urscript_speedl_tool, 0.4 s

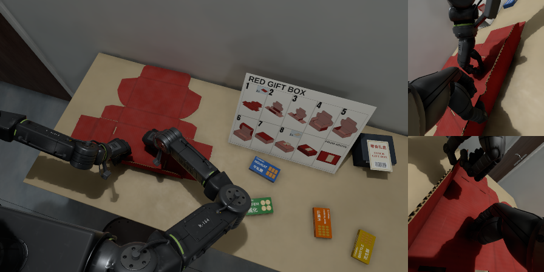R -198 1012 383, 0 100 0, -84 0 55, 4, tips 13 31 105, 18 47 105, 3 48 105, -10 48 102, -24 50 92. L -287 964 326, -4 100 -3, -70 -5 -72, 5, tips 14 -15 91, 17 -27 66, 5 -37 62, -8 -34 55, -18 -33 50. Base. Camera 1027, 0 92 39, 100 0 0

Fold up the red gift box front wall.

speedl(in_tool([0.000, 0.000, 0.000, 0.00, 0.00, 0.00]), a=5) # right
rq_move(232) # right
set_thumb([0.000, 0.000, 0.000]) # right
set_index([0.000, 0.000, 0.000]) # right
set_middle([0.000, 0.000, 0.000]) # right
set_ring([0.000, 0.000, 0.000]) # right
set_little([0.000, 0.000, 0.000]) # right
speedl(in_tool([0.010, 0.018, 0.002, 0.00, 0.00, 0.00]), a=5) # left
rq_move(243) # left
set_thumb([0.000, 0.000, 0.000]) # left
set_index([0.000, 0.000, 0.000]) # left
set_middle([0.000, 0.000, 0.000]) # left
set_ring([0.000, 0.000, 0.000]) # left
set_little([0.000, 0.000, 0.000]) # left
set_base([0.000, 0.000, 0.000])
